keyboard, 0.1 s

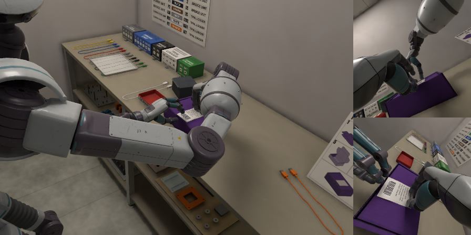R 152 752 1162, 1 100 -1, -50 1 87, 20, tips 23 37 153, 30 78 154, 6 79 154. L 47 739 1085, 75 50 44, -43 87 -25, 27, tips 21 -33 153, 30 -80 154, 6 -80 154. Base. Camera 1697, 3 57 82, 100 -6 0

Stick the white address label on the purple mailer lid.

R> z2 L> a4 f12 s3 x3
